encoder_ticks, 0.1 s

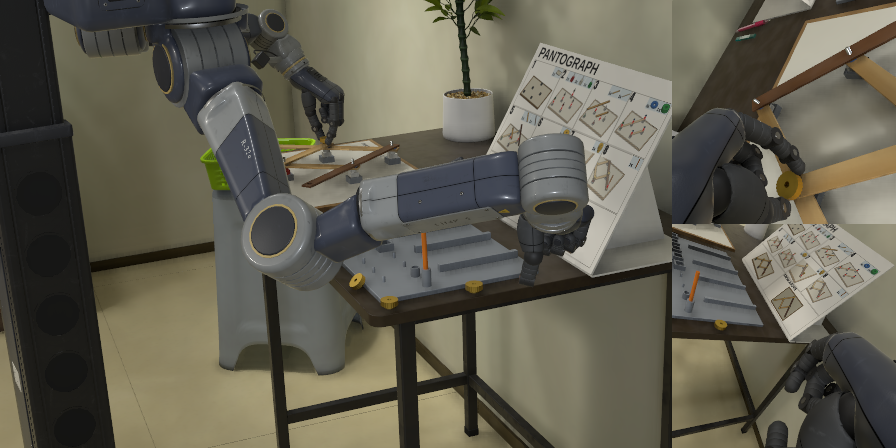R joints 87 59 -43 58 93 -109 -73, 359 -522 134, 6 30 -95, 70 67 26, 16, tips 18 25 107, 17 68 108, 6 43 74, -10 40 66, -22 39 60. L joints 68 79 -94 57 118 -63 -68, 537 429 66, 0 0 -100, -68 73 0, 2, tips 1 -35 124, 29 -60 126, 6 -44 69, -10 -41 62, -22 -41 56. Torso joints 503. Base. Camera -366 -1539 629, 40 86 -33, 90 -44 -6
3033,2722,1554,2709,3106,804,1214,16,18,25,107,17,68,108,6,43,74,-10,40,66,-22,39,60,2821,2951,978,2699,3386,1331,1274,2,1,-35,124,29,-60,126,6,-44,69,-10,-41,62,-22,-41,56,503,0,0,2048

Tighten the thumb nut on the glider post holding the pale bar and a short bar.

3033,2722,1554,2709,3106,803,1214,16,18,25,107,17,68,108,6,43,74,-10,40,65,-21,39,60,2820,2951,978,2698,3386,1331,1273,5,-1,-32,124,31,-63,126,6,-44,69,-10,-41,62,-21,-41,56,503,0,0,2048
